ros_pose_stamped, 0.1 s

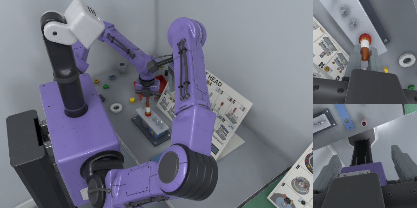R 342 -109 443, 0 0 -100, 0 -100 0, 94. L 358 199 144, 0 0 -100, -85 53 0, 17. Base. Camera 24 -636 1014, 29 65 -70, 91 -41 0
right_pose: {position: {x: 0.3422, y: -0.1090, z: 0.4434}, orientation: {x: -1.000, y: -0.001, z: -0.001, w: 0.000}}
right_gripper: {position: 0.0940}
left_pose: {position: {x: 0.3584, y: 0.1992, z: 0.1437}, orientation: {x: -0.484, y: 0.875, z: -0.001, w: 0.000}}
left_gripper: {position: 0.0167}
base: {forward: 0.0000, left: 0.0000, turn_left: 0.000}

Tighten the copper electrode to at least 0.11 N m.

right_pose: {position: {x: 0.3413, y: -0.1097, z: 0.4436}, orientation: {x: -1.000, y: -0.001, z: -0.001, w: 0.000}}
left_pose: {position: {x: 0.3571, y: 0.1988, z: 0.1446}, orientation: {x: -0.194, y: 0.981, z: -0.001, w: 0.000}}
left_gripper: {position: 0.0000}
